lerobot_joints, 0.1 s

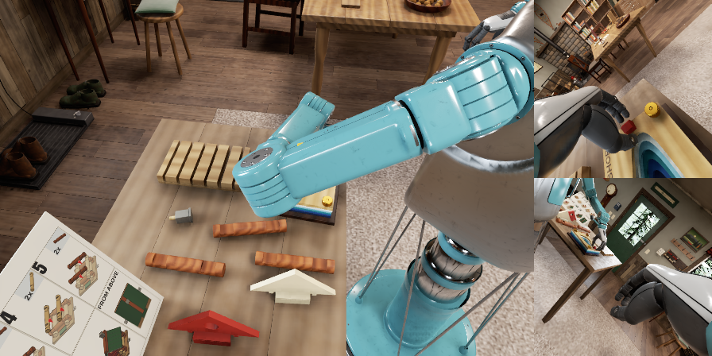R joints -34 64 39 103 123 -69 -73, 340 -414 203, 16 30 -94, 47 81 34, 12, tips 16 33 125, 21 60 126, 4 60 125. L joints 49 54 -74 119 41 -48 25, 405 153 72, 0 0 -100, -72 70 0, 32, tips 15 -23 124, 24 -71 125, 7 -71 125. Torso joints 359. Base. Camera -130 717 748, 55 -42 -72, -60 -80 1
{"right_j1.pos": -33.7, "right_j2.pos": 63.7, "right_j3.pos": 38.8, "right_j4.pos": 103.2, "right_j5.pos": 123.1, "right_j6.pos": -69.5, "right_j7.pos": -73.2, "right_grip.pos": 12, "right_thumb_x.pos": 15.5, "right_thumb_y.pos": 33.4, "right_thumb_z.pos": 124.7, "right_index_x.pos": 21.1, "right_index_y.pos": 60.4, "right_index_z.pos": 125.9, "right_middle_x.pos": 3.8, "right_middle_y.pos": 60.0, "right_middle_z.pos": 125.5, "left_j1.pos": 48.7, "left_j2.pos": 54.3, "left_j3.pos": -74.5, "left_j4.pos": 118.5, "left_j5.pos": 40.8, "left_j6.pos": -47.8, "left_j7.pos": 25.2, "left_grip.pos": 34, "left_thumb_x.pos": 15.3, "left_thumb_y.pos": -23.4, "left_thumb_z.pos": 123.8, "left_index_x.pos": 23.5, "left_index_y.pos": -71.0, "left_index_z.pos": 125.0, "left_middle_x.pos": 6.5, "left_middle_y.pos": -70.8, "left_middle_z.pos": 125.1, "t1.pos": 359.2, "forward.pos": 0.0, "left.pos": 0.0, "turn_left.pos": 0.0}

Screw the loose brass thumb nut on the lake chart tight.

{"right_j1.pos": -33.7, "right_j2.pos": 63.7, "right_j3.pos": 38.8, "right_j4.pos": 103.2, "right_j5.pos": 123.1, "right_j6.pos": -69.5, "right_j7.pos": -73.2, "right_grip.pos": 12, "right_thumb_x.pos": 15.7, "right_thumb_y.pos": 33.9, "right_thumb_z.pos": 124.2, "right_index_x.pos": 21.1, "right_index_y.pos": 60.8, "right_index_z.pos": 125.8, "right_middle_x.pos": 4.1, "right_middle_y.pos": 60.0, "right_middle_z.pos": 125.7, "left_j1.pos": 48.3, "left_j2.pos": 54.1, "left_j3.pos": -74.6, "left_j4.pos": 118.2, "left_j5.pos": 40.4, "left_j6.pos": -47.5, "left_j7.pos": 25.1, "left_grip.pos": 34, "left_thumb_x.pos": 15.5, "left_thumb_y.pos": -23.3, "left_thumb_z.pos": 123.8, "left_index_x.pos": 23.5, "left_index_y.pos": -71.2, "left_index_z.pos": 125.1, "left_middle_x.pos": 6.5, "left_middle_y.pos": -71.1, "left_middle_z.pos": 125.1, "t1.pos": 359.3, "forward.pos": 0.0, "left.pos": 0.0, "turn_left.pos": 0.0}
